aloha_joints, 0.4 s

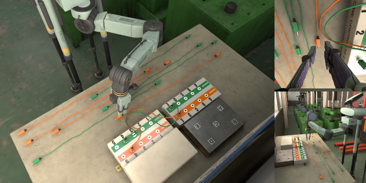R joints -39 94 76 104 -98 -97 27, 709 -127 91, 3 -9 -99, 100 -5 4, 21. Torso joints 620. Base. Camera 1114 -344 1009, -41 32 -86, 60 80 1
[-0.686, 1.634, 1.321, 1.813, -1.702, -1.697, 0.469, 0.18, 0.620, 0.000, 0.000, 0.000]

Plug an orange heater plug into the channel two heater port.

[-0.699, 1.597, 1.333, 1.827, -1.705, -1.681, 0.392, 0.18, 0.621, 0.000, 0.000, 0.000]
